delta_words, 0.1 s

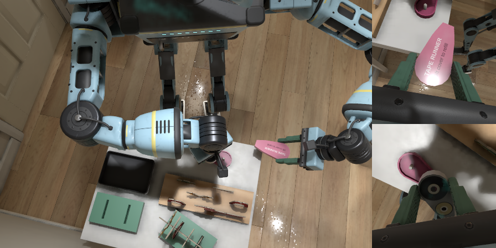R 36 958 240, 0 100 0, -85 0 -52, 44. L 250 958 249, -69 71 13, 19 0 98, 52. Base. Camera 1819, -4 94 33, 100 4 0

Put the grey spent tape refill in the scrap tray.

R left 17 near 1 cw 8 close 6 L right 0 close 10
